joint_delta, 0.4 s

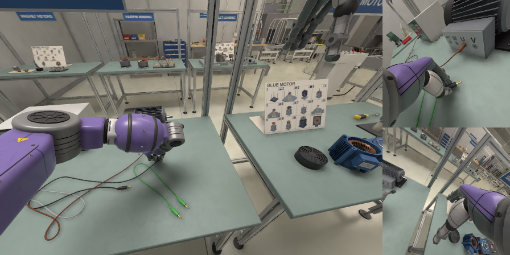R joints 13 139 40 105 119 -68 44, 442 -198 487, 0 0 -100, 100 0 0, 96, tips 15 -12 123, 21 106 124, 4 106 125, -13 107 122. L joints 103 27 -108 89 60 -98 149, 520 178 32, 5 -1 -100, -18 -98 0, 6, tips 15 -35 125, 24 -56 126, 7 -56 125, -10 -41 58. Torso joints 470. Base. Camera 153 4 520, 78 4 -63, 5 -100 0

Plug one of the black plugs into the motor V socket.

L544461547404626401590494t502486496i498508496m499505498r500500499 B500500500
